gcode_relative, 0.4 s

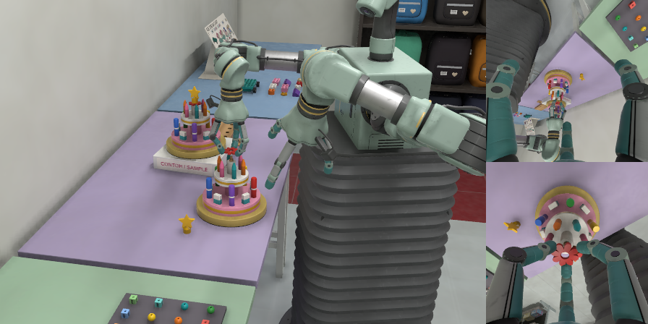R 423 -18 197, 1 1 -100, -99 -17 -1, 35, tips 0 -26 146, 21 13 146, -23 12 147. L 323 381 341, 17 -39 -91, 61 76 -22, 142, tips 0 82 147, 71 -41 147, -71 -41 147. Base. Camera 511 1413 831, -8 -90 -43, -100 8 1

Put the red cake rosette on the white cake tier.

T1 G91 G1 X-0.4 Y-1.1 Z-15.7 A0.4 B0.1 C-0.2 S20.9
T1 M100 (thumb) 0.0 -2.1 0.8
T1 M100 (index) 1.9 0.9 0.7
T1 M100 (middle) -2.3 1.5 0.8
